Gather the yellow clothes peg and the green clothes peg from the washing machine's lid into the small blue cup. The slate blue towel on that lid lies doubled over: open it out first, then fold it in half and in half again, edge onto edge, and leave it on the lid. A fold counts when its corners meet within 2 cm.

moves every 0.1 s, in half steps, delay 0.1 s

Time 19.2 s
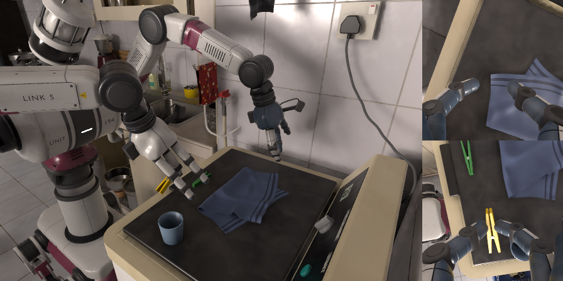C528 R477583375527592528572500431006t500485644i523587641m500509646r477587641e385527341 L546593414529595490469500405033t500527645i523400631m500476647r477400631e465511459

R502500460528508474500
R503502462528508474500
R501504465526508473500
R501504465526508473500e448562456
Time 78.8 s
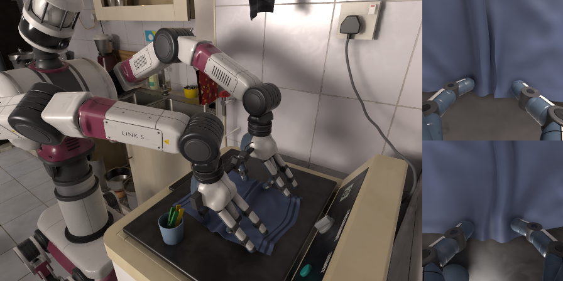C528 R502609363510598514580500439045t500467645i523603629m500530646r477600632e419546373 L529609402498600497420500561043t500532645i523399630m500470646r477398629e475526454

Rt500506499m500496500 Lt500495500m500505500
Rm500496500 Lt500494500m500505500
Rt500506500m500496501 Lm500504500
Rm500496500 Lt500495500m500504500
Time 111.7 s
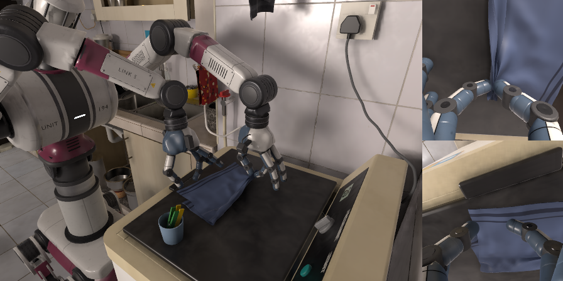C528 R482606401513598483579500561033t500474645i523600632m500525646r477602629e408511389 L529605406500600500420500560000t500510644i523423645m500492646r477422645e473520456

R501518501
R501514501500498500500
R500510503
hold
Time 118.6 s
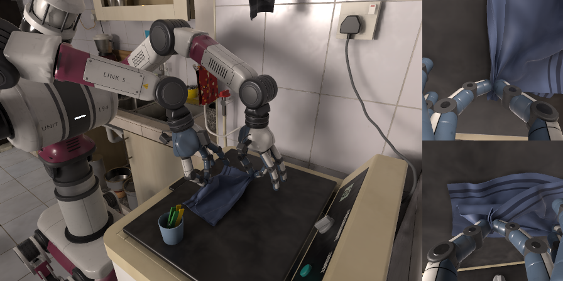C528 R493599390527596493552491585000t500489646i523577645m500506647r477578645e405515374 L529605407500600500420500560000t500510644i523423645m500492646r477422645e473520456

R475532506495514511500
R480526506495512511500
R487518504496510510500
R492514503497506509500
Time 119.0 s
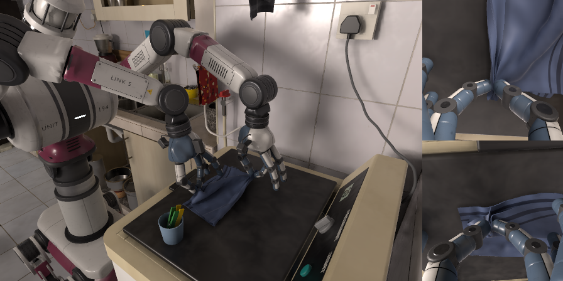C528 R489604391520597488559498581000t500489646i523577645m500506647r477578645e407515377 L529605407500600500420500560000t500510644i523423645m500492646r477422645e473520456

hold
hold
R499500499
hold
hold
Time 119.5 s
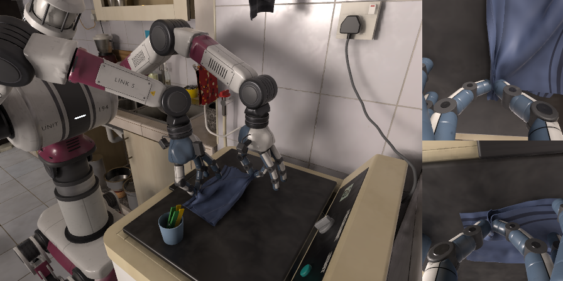C528 R488605391517598487560500580000t500489646i523577645m500506647r477578645e408516378 L529605407500600500420500560000t500510644i523423645m500492646r477422645e473520456

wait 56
Li500499500m500542468
Lt500482489i500492496m500529481r500493497
Lt500502498i500483491m500503496r500483491
Lt500515501i500482489m500485501r500477485
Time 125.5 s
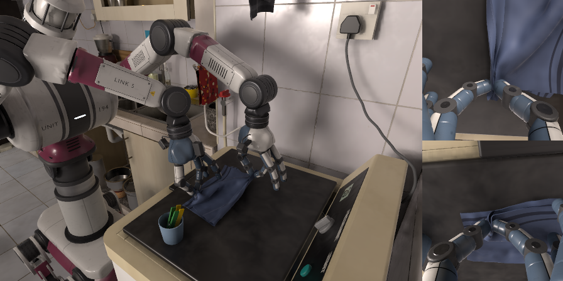C528 R488606391517598487560500580000t500489646i523577645m500506647r477578645e408516378 L529605406500600500420500560000t500510644i523421644m500492646r477421644e473520456

Lt500517501i500484488m500481501
Lt500516501i500491493m500481502
Lt500508500i500493494m500492501r500496496
Lt500502500
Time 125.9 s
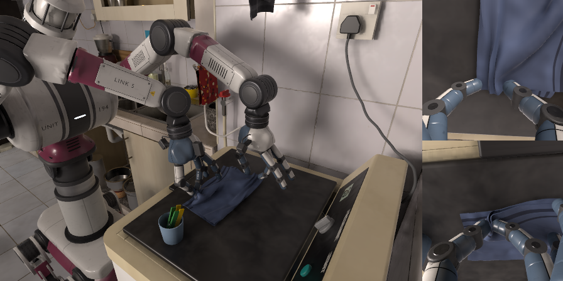C528 R488606391517598487560500580000t500489646i523577645m500506647r477578645e408516378 L529605406500600500420500560029t500524645i523401632m500477646r477399631e473520456

Lm500501500
Li500497497m500501500
hold
Li500496496
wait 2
L500498500
R496498501503496497500 L500492500
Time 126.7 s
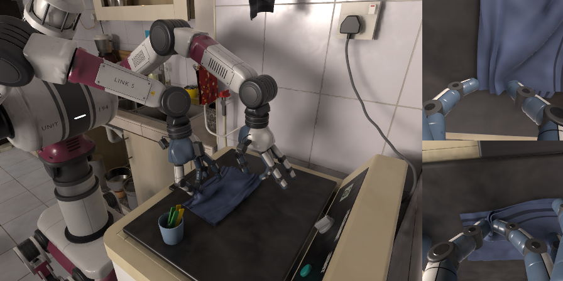C528 R488606391517598487560500580000t500489646i523577645m500506647r477578645e408516378 L529605407500600500420500560033t500526645i523400632m500475646r477398629e473520456

R493498504507490496500 L500482500
R489496506510482493500 L499472501500498500500
R486496509513478493500 L499468501500496500500
R483494509517474491500 L494464503500490500500
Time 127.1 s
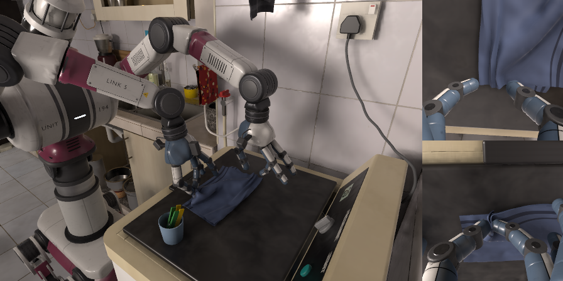C528 R486605392522597496551492586000t500489646i523577645m500506647r477578645e404515372 L529600407500600500419500559033t500526645i523400632m500475646r477398629e472518457

R482496507517470491500t500519490m500472483 L492462506499482501500
R483496506517472491500 L486468509499472501500
R487498507514476494500t500522488m500467479 L485476513499464501500
R489498506513482496500t500521489m500469481r500499501 L485486513496462501500
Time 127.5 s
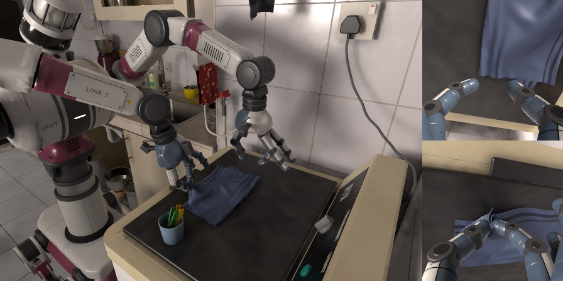C528 R483604394527596510534481592000t500489646i523577645m500506647r477578645e399516364 L527594408500600499411500546033t500526645i523400632m500475646r477398629e469514458

R492500503510488498500t500517492m500474486 L483494512496462501500
R494500503507490498500 L483498512497464500500
R496502504504492499500 L483500512499464501500
R494502503504492499500m500474485 L483502512496462501500
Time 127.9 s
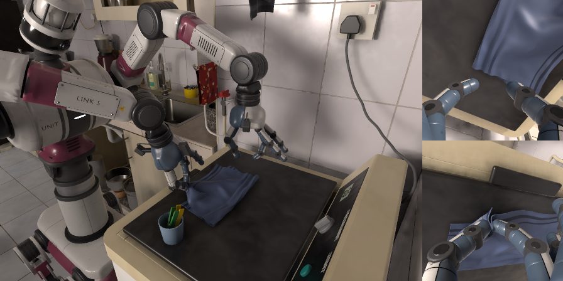C528 R481604395528594518525475593000t500489646i523577645m500506648r477577646e397519357 L523593411500600496402501520033t500526645i523400632m500475646r477398629e465509459

R496500501506492500500 L482504513496462501500
R496500501506494500500 L482504513497464500500
R496502501504494499500r500501499 L483504512497464500500
R497502503504494499500 L483504512497462500500
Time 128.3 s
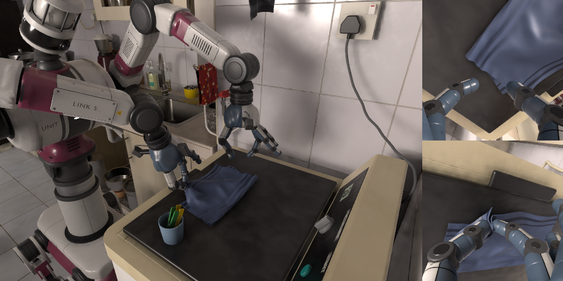C528 R480604396527593523520471594000t500489646i523577645m500506647r477577646e396521354 L520593413501600493400500493033t500526645i523400632m500475646r477398629e460505460

R499502501504494499500 L480506512497462500500
R499500501504494499500 L480508512496462499500
R496500501 L480510512496464499500
R496500501503496500500 L479510513499464499500
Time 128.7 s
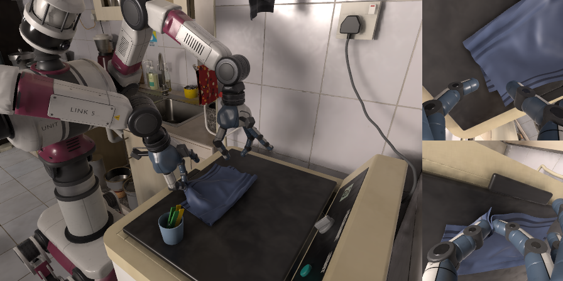C528 R480604396527592527516468594000t500489646i523577645m500506647r477578645e395523352 L516595416503600491406500465033t500526645i523400632m500475646r477398629e455501459

L478512512499462499500
R500502500503498500500 L476514510499462499500
R499502501501498499500 L476516510497464497500
L476516510497464497500
